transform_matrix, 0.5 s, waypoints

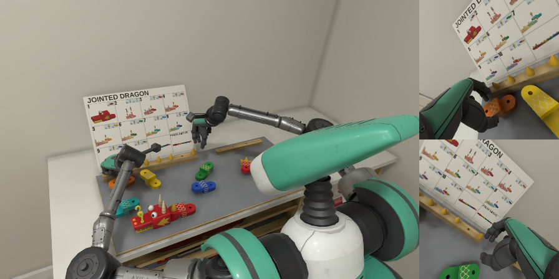R 711 4 126, 0 2 -100, 100 2 0, 31, tips 15 24 124, 24 70 125, 6 70 125, -10 40 66, -21 39 60. L 701 323 56, 16 5 -99, -94 -30 -16, 39, tips 15 -19 125, 24 -74 126, 7 -73 126, -10 -40 66, -21 -39 59. Base. Camera -129 419 726, 75 -41 -53, -45 -89 6
right matrix: -0.017 1.000 -0.004 0.711 1.000 0.017 0.018 0.004 0.019 -0.004 -1.000 0.126; gripper: 0.031; thumb: 0.015 0.024 0.124; index: 0.024 0.070 0.125; middle: 0.006 0.070 0.125; ring: -0.010 0.040 0.066; little: -0.021 0.039 0.060
left matrix: 0.302 -0.940 0.155 0.701 -0.953 -0.298 0.053 0.323 -0.004 -0.164 -0.986 0.056; gripper: 0.039; thumb: 0.015 -0.019 0.125; index: 0.024 -0.074 0.126; middle: 0.007 -0.073 0.126; ring: -0.010 -0.040 0.066; little: -0.021 -0.039 0.059
base: 0.000 0.000 0.000

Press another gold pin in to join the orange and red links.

right matrix: -0.017 1.000 -0.004 0.760 1.000 0.017 0.018 0.009 0.018 -0.003 -1.000 0.083; middle: 0.006 0.070 0.126
left matrix: 0.303 -0.941 0.155 0.702 -0.953 -0.298 0.053 0.322 -0.004 -0.163 -0.987 0.041; gripper: 0.020; thumb: 0.016 -0.031 0.123; index: 0.023 -0.068 0.125; middle: 0.006 -0.066 0.124; ring: -0.010 -0.041 0.064; little: -0.021 -0.039 0.057
